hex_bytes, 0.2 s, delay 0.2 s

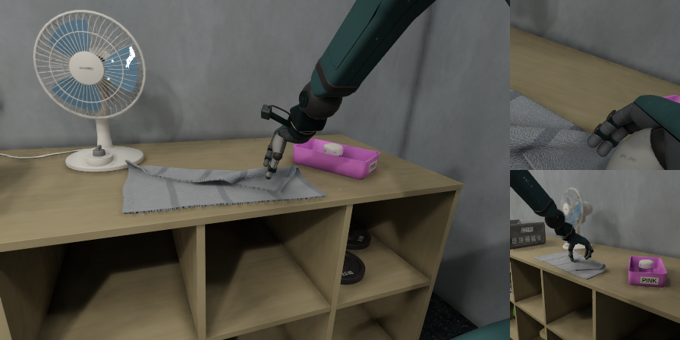R 46 256 739, -33 94 6, 3 -6 100, 52, tips 15 13 124, 21 80 125, 4 80 125. Camera 993, 1 34 94, 100 -4 0

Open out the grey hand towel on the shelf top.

7C87F48AF800800800764800800800800800800800800800
